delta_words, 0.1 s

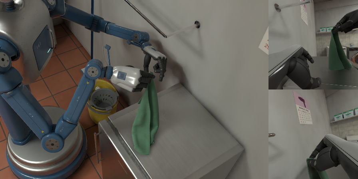R 125 1016 979, 77 52 37, 60 -41 -68, 0, tips 21 53 177, 25 72 178, 9 64 89, -15 61 80, -31 59 72. L 168 1205 1152, 0 67 -74, -74 50 45, 44, tips 21 -21 177, 22 -112 178, 9 -62 106, -14 -57 94, -30 -55 84. Camera 2176, 3 75 66, 100 -4 0

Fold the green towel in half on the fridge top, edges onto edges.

R right 0t503530488i504472487m500500500r500500500l501499501 L right 0 close 1t500500500i500500500m500500500r500500500l500500500
